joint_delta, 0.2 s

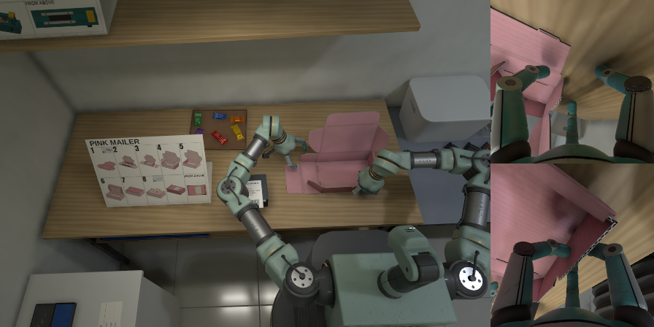R joints 97 32 -96 119 -116 94 58, 424 -83 26, 4 11 -99, -100 -1 -4, 0, tips 0 -11 131, 5 4 132, -4 3 132. L joints 80 36 -71 75 -111 101 61, 591 161 33, 0 -45 -89, 57 73 -37, 78, tips 0 47 146, 40 -23 146, -41 -24 147. Torso joints 242. Base. Camera -113 335 1192, 50 2 -86, -2 -100 -4

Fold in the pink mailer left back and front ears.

R489498493496494494501516t500517488i477486474m523485473 L489535504619484491553500t500500500i500500500m500500500 B500500500
